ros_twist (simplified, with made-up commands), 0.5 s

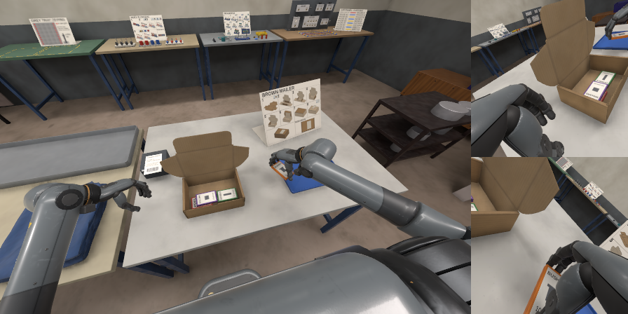R 481 -317 900, 1 -1 -100, 93 38 0, 87, tips 16 -11 122, 28 91 125, 6 93 124, -17 93 121. L 452 243 935, -17 -29 -94, -87 50 0, 36, tips 17 -20 123, 26 -73 125, 6 -73 124, -15 -73 121. Base. Head -14 49. Camera 125 -20 1461, 64 -16 -75, -25 -97 0

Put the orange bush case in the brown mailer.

right_twist: {linear: {x: -0.039, y: 0.232, z: 0.033}, angular: {x: -0.01, y: 0.00, z: 1.00}}
right_gripper: {position: 0.072}
right_thumb: {thumb_x: 0.001, thumb_y: 0.002, thumb_z: 0.001}
right_index: {index_x: 0.000, index_y: 0.000, index_z: 0.000}
right_middle: {middle_x: 0.000, middle_y: 0.003, middle_z: 0.001}
right_ring: {ring_x: 0.000, ring_y: -0.002, ring_z: 0.000}
left_twist: {linear: {x: 0.000, y: 0.000, z: 0.000}, angular: {x: 0.00, y: 0.00, z: 0.00}}
left_gripper: {position: 0.037}
left_thumb: {thumb_x: 0.000, thumb_y: 0.000, thumb_z: 0.000}
left_index: {index_x: 0.000, index_y: 0.000, index_z: 0.000}
left_middle: {middle_x: 0.000, middle_y: 0.000, middle_z: 0.000}
left_ring: {ring_x: 0.000, ring_y: 0.000, ring_z: 0.000}
cmd_vel: {linear: {x: 0.000, y: 0.000}, angular: {z: 0.000}}
head: {pan: 0.00, tilt: 0.00}
